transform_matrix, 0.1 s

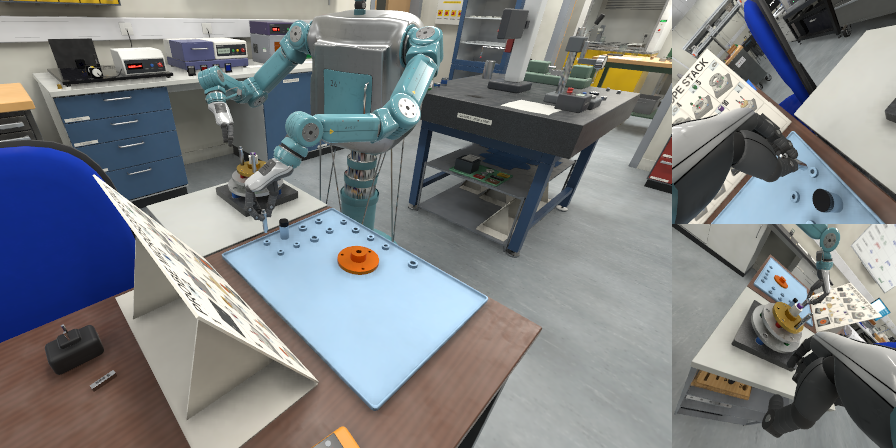R 461 -260 114, 0 1 -100, 53 85 0, 30, tips 16 16 107, 16 78 108, 6 44 74. L 691 141 95, 0 0 -100, -93 37 0, 1, tips 15 -38 124, 24 -51 125, 7 -57 125. Base. Camera 1172 682 514, -70 -48 -53, -58 81 3
right matrix: -0.850 0.527 -0.002 0.461 0.527 0.850 0.005 -0.260 0.004 0.004 -1.000 0.114; gripper: 0.030; thumb: 0.016 0.016 0.107; index: 0.016 0.078 0.108; middle: 0.006 0.044 0.074
left matrix: -0.368 -0.930 0.002 0.691 -0.930 0.368 -0.003 0.141 0.002 -0.003 -1.000 0.095; gripper: 0.001; thumb: 0.015 -0.038 0.124; index: 0.024 -0.051 0.125; middle: 0.007 -0.057 0.125
base: 0.000 0.000 0.000

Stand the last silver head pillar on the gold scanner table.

left matrix: -0.385 -0.923 0.002 0.686 -0.923 0.385 -0.003 0.137 0.002 -0.003 -1.000 0.120; gripper: 0.000; thumb: 0.016 -0.051 0.120; index: 0.022 -0.046 0.123; middle: 0.006 -0.049 0.122
